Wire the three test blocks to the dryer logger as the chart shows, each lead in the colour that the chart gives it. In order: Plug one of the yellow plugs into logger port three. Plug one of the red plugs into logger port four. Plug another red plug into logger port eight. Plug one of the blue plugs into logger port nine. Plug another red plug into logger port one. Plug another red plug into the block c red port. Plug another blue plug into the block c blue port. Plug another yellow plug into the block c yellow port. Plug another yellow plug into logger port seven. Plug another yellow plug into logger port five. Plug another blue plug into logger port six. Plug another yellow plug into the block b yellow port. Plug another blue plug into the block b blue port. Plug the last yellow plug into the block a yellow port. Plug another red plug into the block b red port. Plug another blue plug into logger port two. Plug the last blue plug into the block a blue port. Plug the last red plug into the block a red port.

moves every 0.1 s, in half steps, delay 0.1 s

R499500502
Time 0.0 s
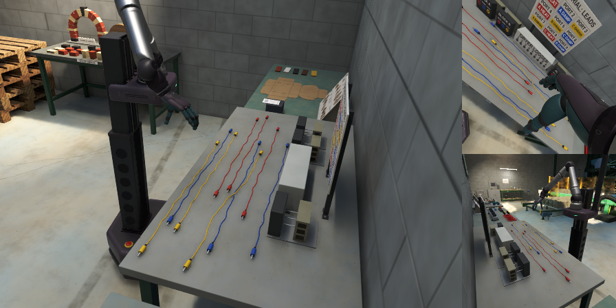C530 R460644551500600500599500488096t515488623i521606624m504606625r487607622l472604602e400530604

hold
Ri501500500r500489501l500498501
Ri502500500m501500500r500458494l502476507
Rm502500500r502436467l506446496
Rm502500500r503448447l507438468
Ri501500500r502475456l504461454
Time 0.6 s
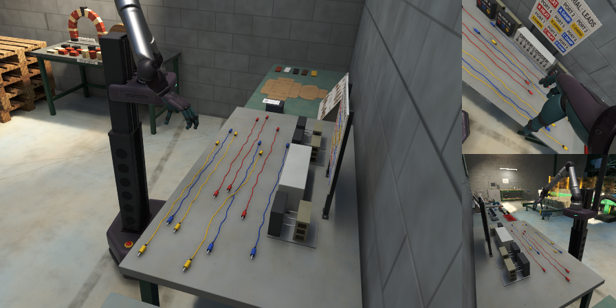C530 R460644551500600500599500488096t515488623i523605624m505606625r488551604l476564606e400530604

Rl502488462
hold
Rr500501495l501500494
Rr500500498l500500498 B502498500
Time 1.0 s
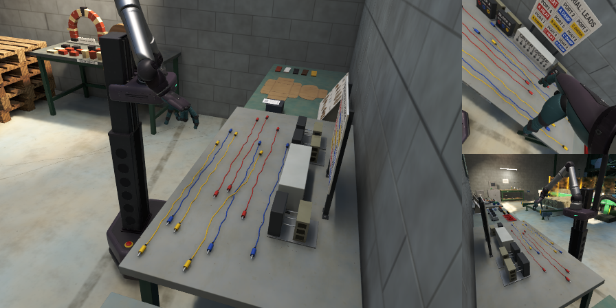C530 R460644551500600500599500488096t515488623i524605624m506606625r490539571l479539561e400530604

Rr500500498 B506491500
Rr500500498 B512483500
Rr500500498 B518474500
B524467500
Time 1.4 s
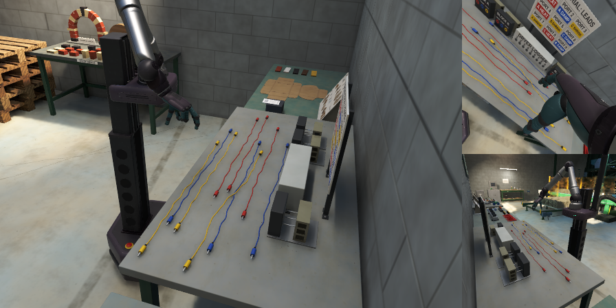C530 R462643546500600500599500488096t515488623i524605624m506606625r490540567l478539560e404530597

Rr500501499 B529460500
B533455500
B536451500
B538448500
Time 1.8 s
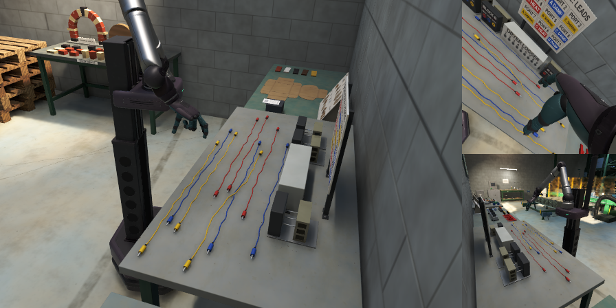C530 R472644529500600500599500488096t515488623i524605624m506606625r490540566l478539560e412530582

B538446500
B538446500
B538447500
R499498502 B537450500
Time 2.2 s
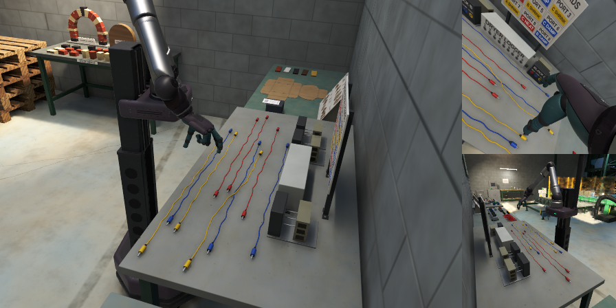C530 R486644503500600500599500488096t515488623i524605624m506606625r490540566l478539560e426530556

B534454500
B530459500
B525465501
B520472501
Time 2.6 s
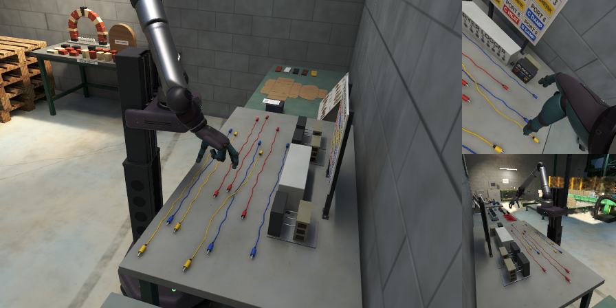C530 R500644478500600500599500488096t515488623i524605624m506606625r490540566l478539560e441530530

B514480500
B508488499
hold
hold
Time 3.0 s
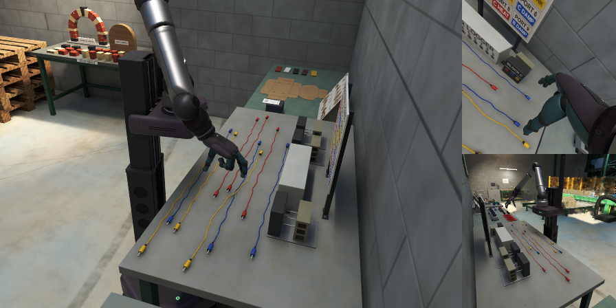C530 R504644470500600500599500488096t515488623i524605624m506606625r490540566l478539560e444530524

hold
hold
hold
hold
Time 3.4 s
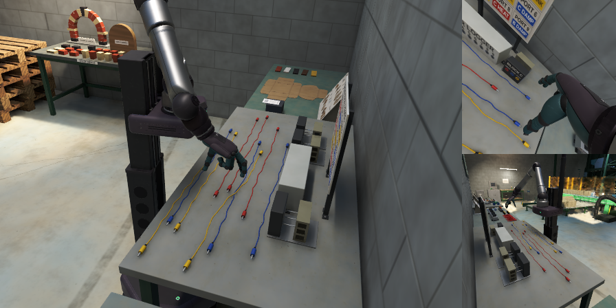C530 R504644471500600500599500488096t515488623i524605624m506606625r490540566l478539560e444530524

hold
R504502512t500502501i500497501m500498500
R512508525t500512501i500485501m500488500e513494506
R527516552t500511501e521490514
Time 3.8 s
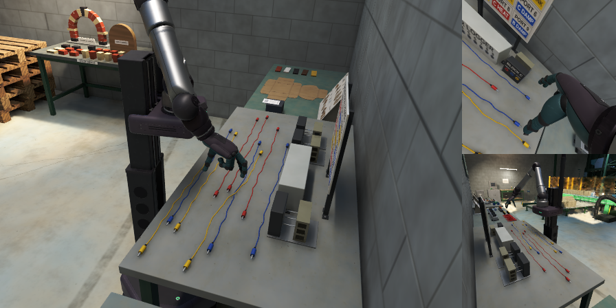C530 R504644471500600500599500488096t515489623i524604625m506605625r490540566l478539560e444530524

R541524578t500514501i500489500m500488500
R557534604500502500500t500512500i500490500m500488500
R567542625500504500500t500512500i500489500m500488500
R572546635500506500500t500512500i500489500m500488500
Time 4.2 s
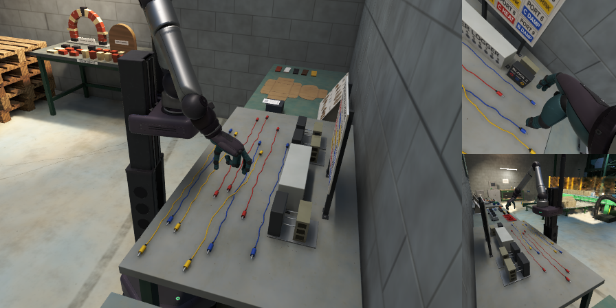C530 R512649484500600500599500487067t515506625i524586626m506589625r490540566l478539560e447529526

R572548639500508500500t500511500i500489500m500488500
R572548641500508500500t500510500i500488500m500488500
R570546641500508500500t500509500i500489500m500488500e467610355
R569542638500508500500t500509500m500495500e511630345
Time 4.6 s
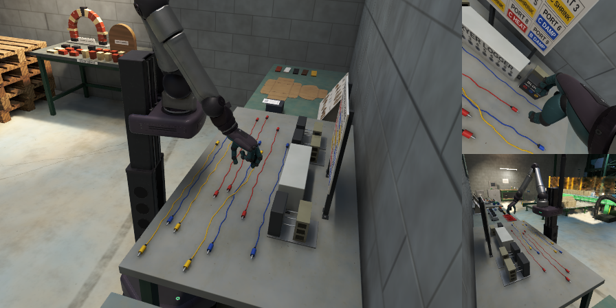C530 R525657509500600501599501483039t515519625i524571626m506574625r490540566l478539560e442539510

R569540638498508499500t500503500m500495500e574634358
R566544641498510499500t500504500e632630383
R557546647499510497500t500503499i500497499m500497499e679622418
R548546650499510497500t501513497i499493498m500494498r500500498l501500498e709614458
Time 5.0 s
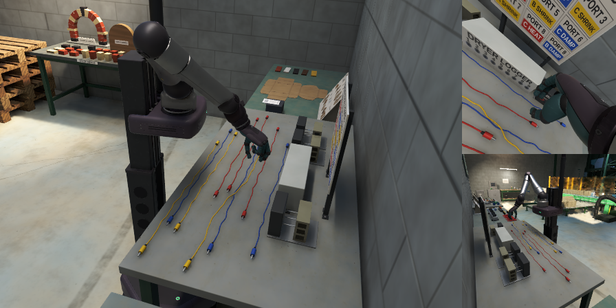C530 R535664529499600501598501479028t515524625i524567626m506568626r490540566l478539560e452556492

R538546653498510499500t500502500i500500499m500499500r500499500l501500500e726608495
R527548655498510499500i500502501r500500501e733604536
R520548657498510499500r500500501l500500501e728600575
R515548658498508499500e713598607
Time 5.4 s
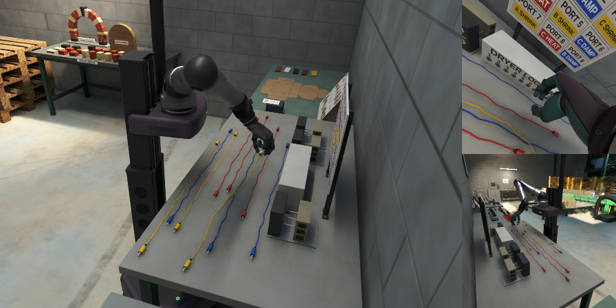C530 R543673558500600500596500472022t515529624i523566625m506565625r490540566l479539560e499579492

R513546657498508499500t500499500e689596627
R513546659500508500500e664592645
R511548658500506500500e637586655
R512552656500506500500e611586663
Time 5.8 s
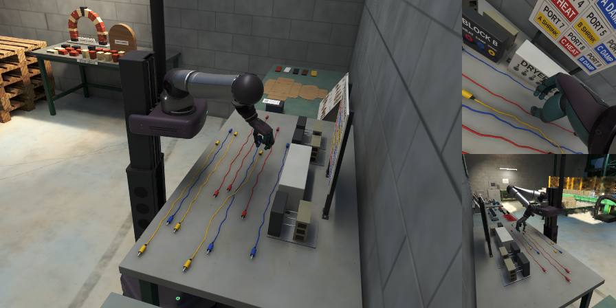C530 R546681585500600500594500467024t515528624i523566626m506566625r490540566l479539560e529595515

R510560647500506500500e585584658
R508568623e559576635
R507572591
R503564552
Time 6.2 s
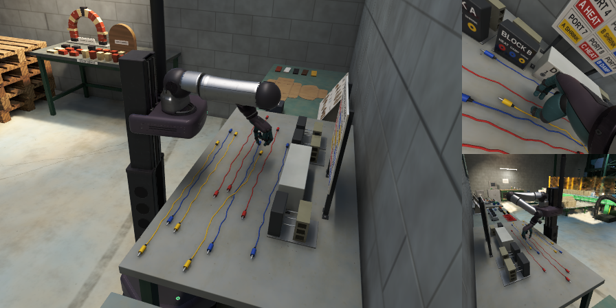C530 R548692609500600500593500464024t515527624i523566626m506566625r490540566l479539560e541608539

R501548522
R498528506
hold
hold
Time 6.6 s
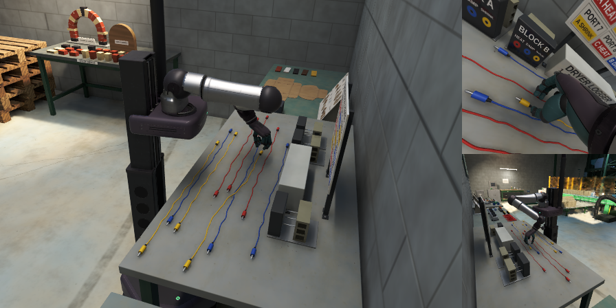C530 R549700614500600500593500464024t515527624i523566626m506566625r490540566l479539560e542612543

hold
hold
R499498497500502500500
hold
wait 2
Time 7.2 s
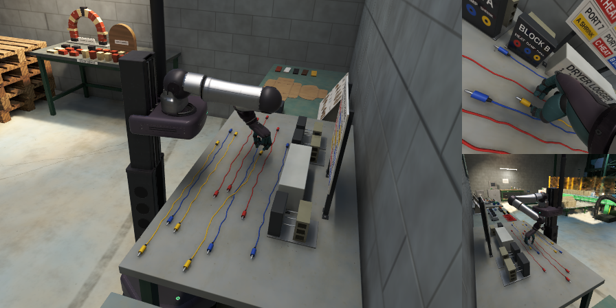C530 R549700614500600500593500463024t515527624i523566626m506566625r490540566l479539560e542612543

hold
hold
R496498499
hold
R496496499
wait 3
R501514498e498516499
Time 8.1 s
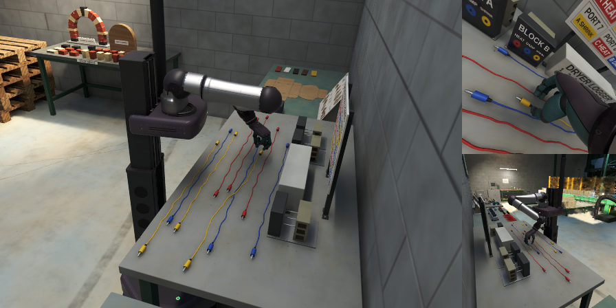C530 R549700614500600500593500463024t515527624i523566626m506566625r490540566l479539560e542612543

R505528498
R505540498
R503540499
R499528497
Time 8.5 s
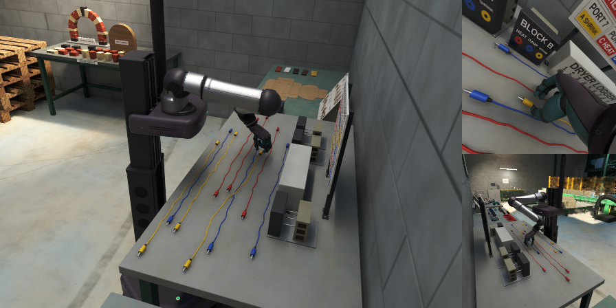C530 R550706614500600500593500463024t515527624i523566626m506566625r490540566l479539560e541616544

hold
hold
R499500497
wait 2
R498500499
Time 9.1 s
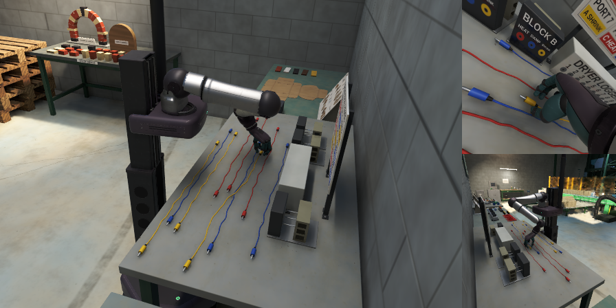C530 R550708614500600500593500463024t515527624i523566626m506566625r490540566l479539560e541617544

R498504499501500498500
R498506499
R498506499
R498506499
R499506497
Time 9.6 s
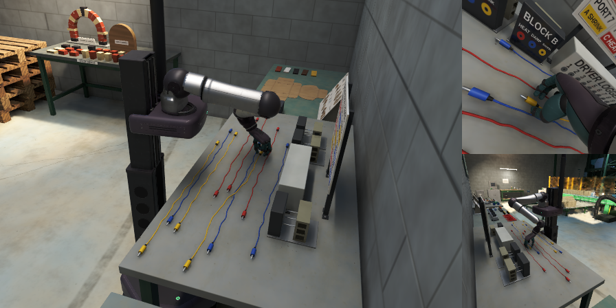C530 R550709614500600500593500463024t515527624i523566626m506566625r490540566l479539560e541618545

R499506497
R499506497
R498506499
R498498499
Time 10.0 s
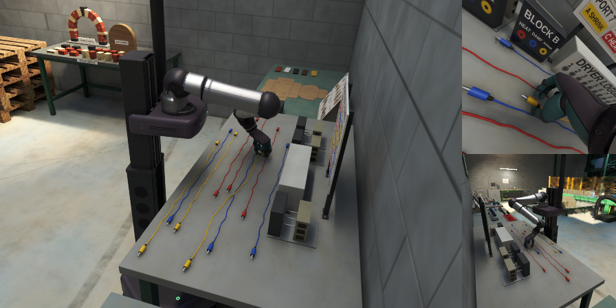C530 R550710614501600500593500463024t515527624i523566626m506566625r490540566l479539560e541618545

hold
Ri501501499
hold
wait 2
Rt500505500i500497501m500495500
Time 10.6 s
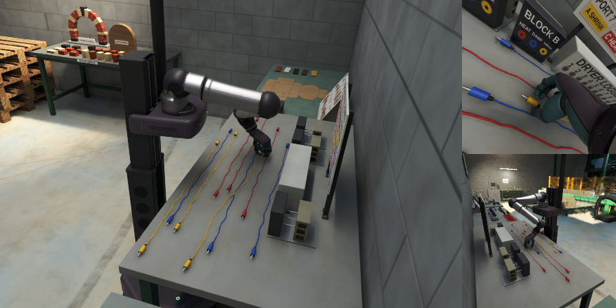C530 R550710614500600500593500463024t515527624i524567625m506566625r490540566l479539560e541618545

hold
Rt500505500i499496500m500495500
Rt500504500i499494500m500495500
Rt500504500i500494500m500495500
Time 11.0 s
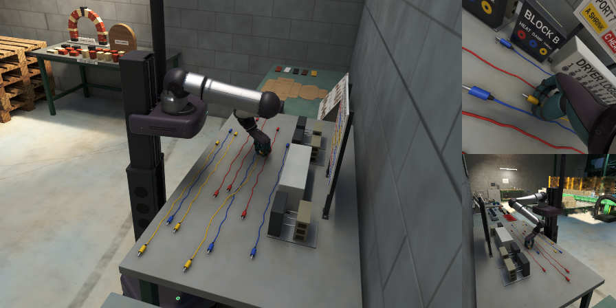C530 R550710614500600500593500463014t515533624i524562625m506560625r490540566l479539560e541618545

Rt500504500i500495500m500495500
Rt500499500i500500499m500495500
Rt500505499i499497499m500498499
R496500499t501512496i499494498m500496497r500500498l500500498
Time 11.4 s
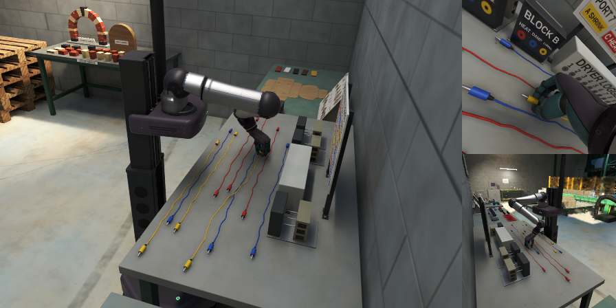C530 R550710614500600500593500463011t515532625i524560625m506556626r490540566l479539560e541618545

Rt502519493i499491497m500495496r500500497l501500497
R496498499t502519493i499491497m500493496
R499490497i498490497r500500497l501501497
R499482497r500500497
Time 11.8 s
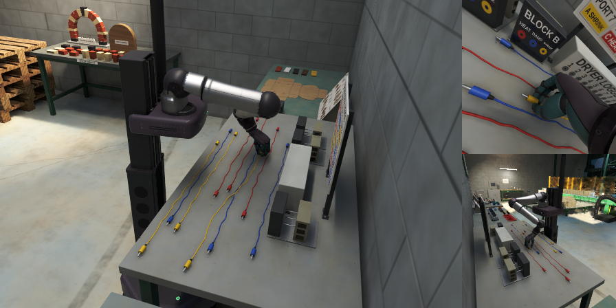C530 R550709614500600500593500463008t515535624i524559625m507557625r490540563l479539557e541618545

R499470497l500500498
R498462495500502500500r500500497l500500498
R496460488500510500500
R495462479500522500500r500501497l500501498
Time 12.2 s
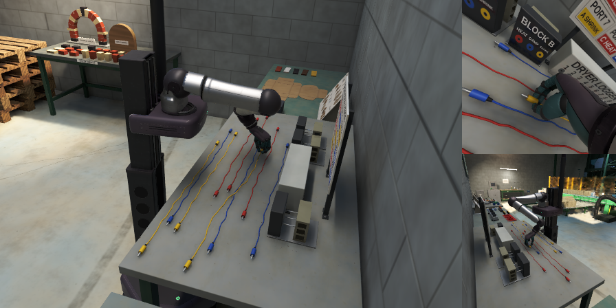C530 R550705613500600500593500463008t515535624i524559626m507557625r490540560l479540554e542615544

R493466472500534500500e497502490
R493472466500544500500e496514488
R490478461500554500500r500501498l500501498e498510495
R490484456500562500500e502486505
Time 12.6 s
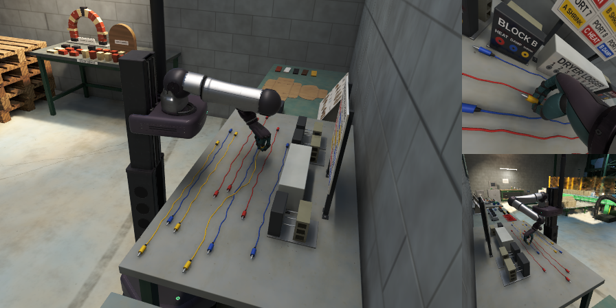C530 R549699609500600500583500445008t515535624i524559626m507557625r490541558l478541553e541615542

R489486452500570500500e506458519
R488488449499576502500r499502499e509442522
R489490447499582502500
R487492445500586500500
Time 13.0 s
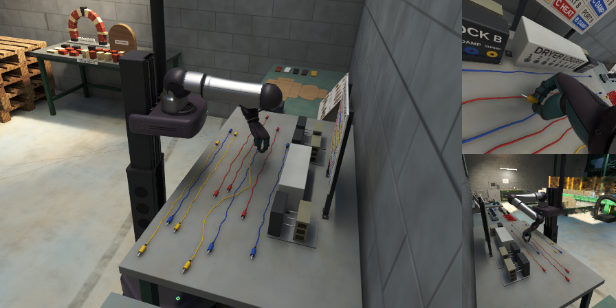C530 R547697601500600500554500416008t515535624i524559626m507557625r490542556l478542551e542610544

R489496441500588500500
R487498439499584502500
R485498438499578502500
R487498440499566502500
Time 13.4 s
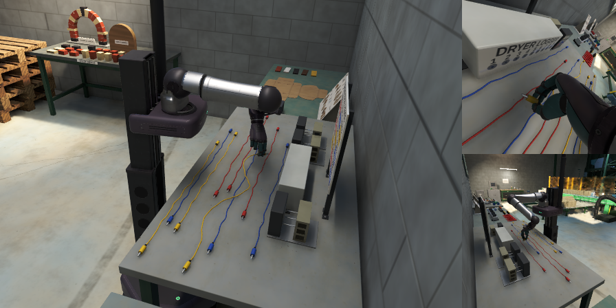C530 R545697590500600500500500400008t515535624i524559626m507557625r490543556l478542551e540611537

R487498445500546500500
R488500454500526500500
R491498470500512500500
hold
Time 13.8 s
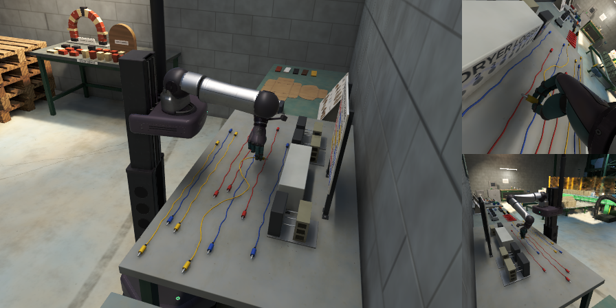C530 R544697582500600500479500402008t515535624i524559626m507557625r490543556l478542551e537612529

hold
Re518402553
Re518402553
hold
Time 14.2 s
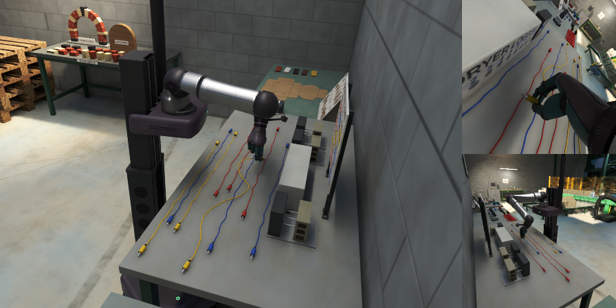C530 R544697581500600500478500402008t515535624i524559626m507557625r490543556l478542551e537612529

Re518402553
Re518402553
Re518402553
Re518402553
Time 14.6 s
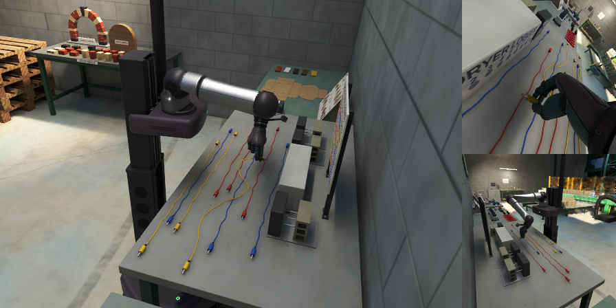C530 R544697581500600500478500402008t515535624i524559626m507557625r490543556l478542551e537612529

Re518402553
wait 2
R501500498
R517506493500506500500e504484508
R536512487498512499500e507472515
R559514482498516499500e510456525
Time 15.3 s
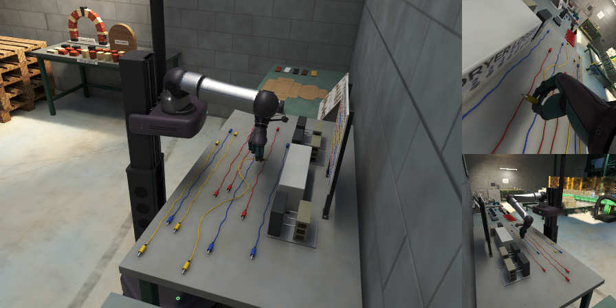C530 R546698580500600500475500403008t515535624i524559626m507557625r490543556l478542551e537610530

R572514481500516500500e510466527
R572510481501512498500
R566506480501508498500
R550500483
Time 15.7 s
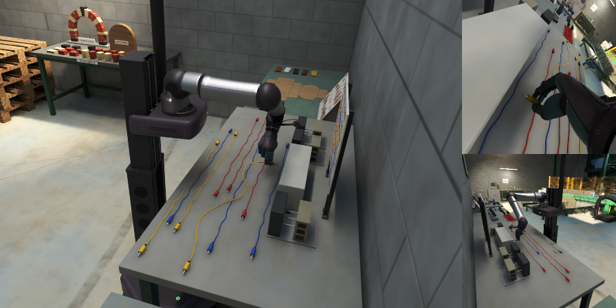C530 R558700577500600500468500405008t515535624i524559626m507557625r490543556l478542551e539605533

R536500487500502500500
R524500491
R520500492
hold
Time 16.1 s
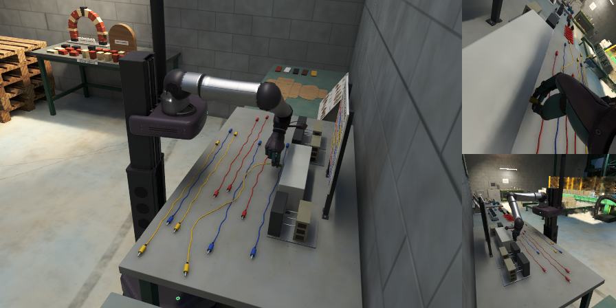C530 R564700576500600499467499406008t515535624i524559626m507557625r490543556l478542551e539605534

R506498496
R501498498
hold
hold
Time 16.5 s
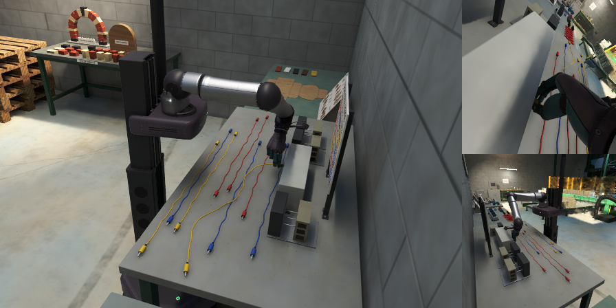C530 R565700575500600499467499406008t515535624i524559626m507557625r490543556l478542551e539605534

Rt502519493i498489496m499491496
R501500498
R503500497t502520493
R505500498
R508500496
R510500497
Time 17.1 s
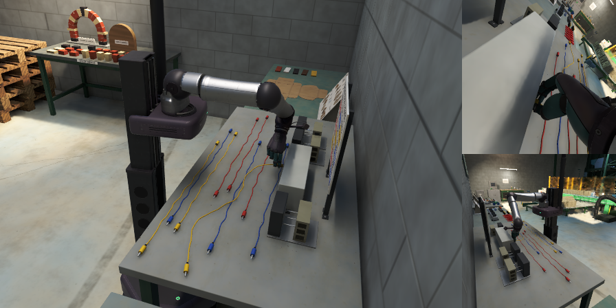C530 R565700575500600499467499406008t514535624i524559626m507556625r490543556l478542551e539605534

R514498496
R516496497
R516496497
R520496496
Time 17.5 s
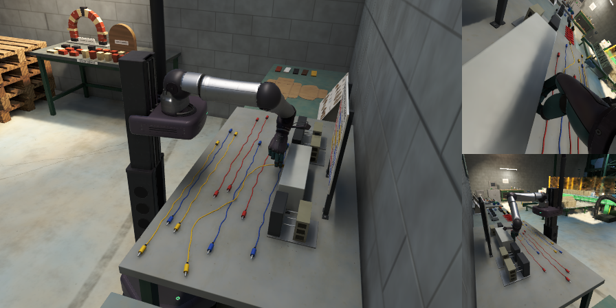C530 R567700575499600499467499406008t514535624i523559626m507556625r490543556l478542551e539606535

R523496495
R525496496
R520496498
hold
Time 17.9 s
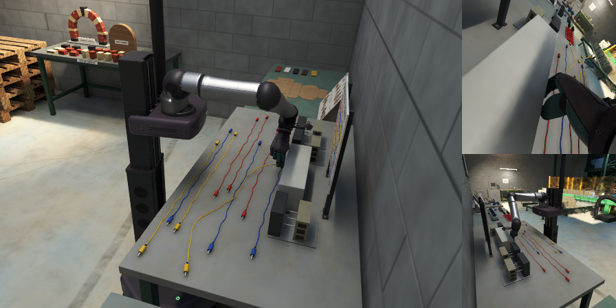C530 R569700575499600499467499406008t513536624i523559626m506557625r490543556l478542551e539606535

hold
R516496497
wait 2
R503498499t502510497i499494498m500495498
R492500499t501500500i500500501m500499500
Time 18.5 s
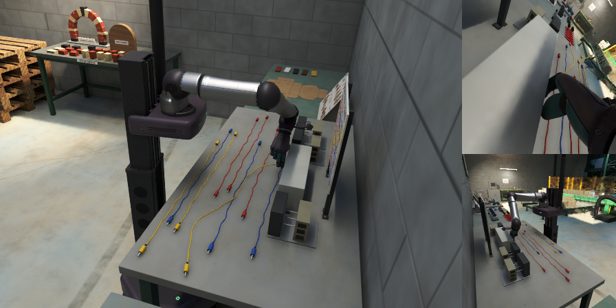C530 R569700575498600499467499406008t512536624i523560626m506557625r490543556l478542551e539606536

R492502499t500498500i500502500m500502500
R492500499t500496500i500504500m500504500
R482488502t500493500i500508499m500509500r500499502l500499501
R469472504t502492500i500506499m500510500r501497503l501497503
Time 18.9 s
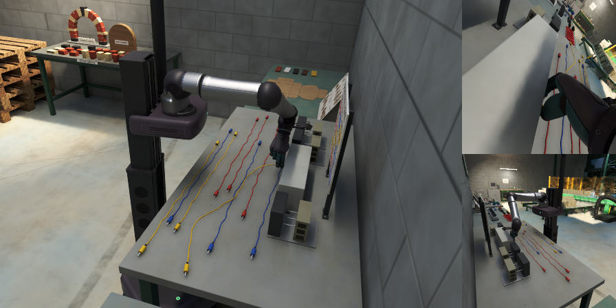C530 R568700575500600499467499406017t513532624i523564626m506562625r490543556l478541551e539605535

R443454499500504500500t502495500i500503499m500505500r500499505l501498505
R420446487500512500500r500499503e482448466
R399450467500536500500t501500500i500499500r500501505e473442450
R390464449500560500500r500499505l500501503
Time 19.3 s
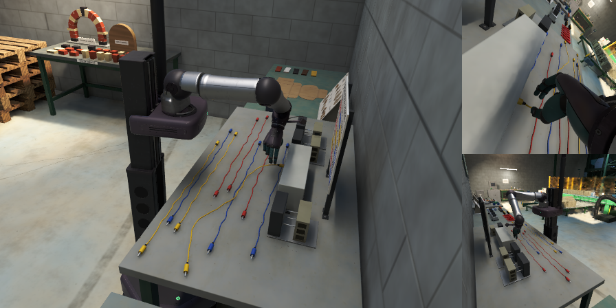C530 R556692573500600500460500408026t514527624i523567625m506567625r490541561l479539556e537597530

R393480437500578500500r500499505
R398490433501588503500l500500502
R406496434501592503500l500500501
R410498435501594503500e421502392
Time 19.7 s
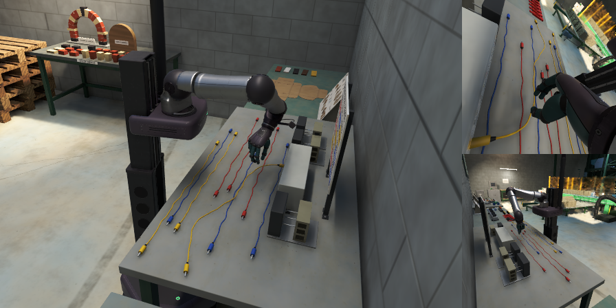C530 R539690563500600500422500437025t515527624i523566625m506567625r490540566l478540558e528594514

R412502436499596502500l501500501e410502393
R412504436499594502500e396500392
R408510434500592500500
R408518434500588500500l500499501
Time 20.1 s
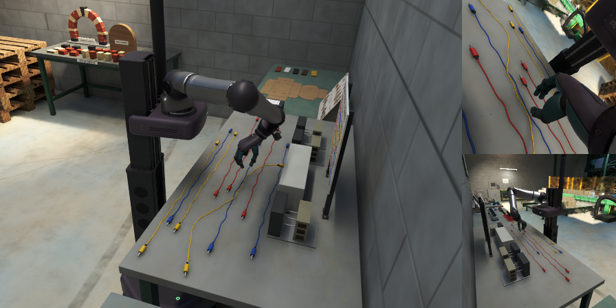C530 R524690552500600499401500488025t515527624i523566625m506567625r490540566l479540559e511594496

R418536442502576501500
R435552454502560501500
R459558473502538501500
R479554486
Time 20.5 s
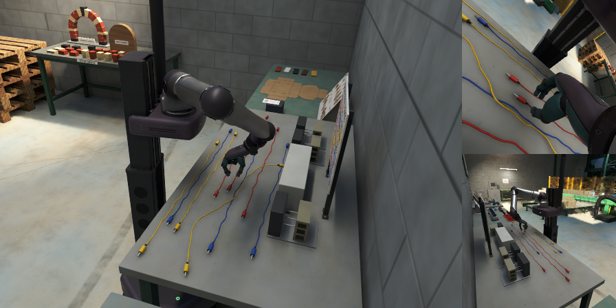C530 R512698543500600500403500526025t515527624i523566625m506567625r490540566l479539560e494596485

R493536495
hold
hold
R497500501
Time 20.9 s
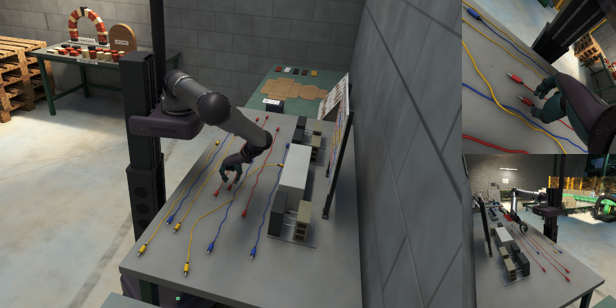C530 R512703542500600500404500529025t515527624i523566625m506567625r490540566l479539560e494599484

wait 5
R499500502
Re500508500
hold
hold
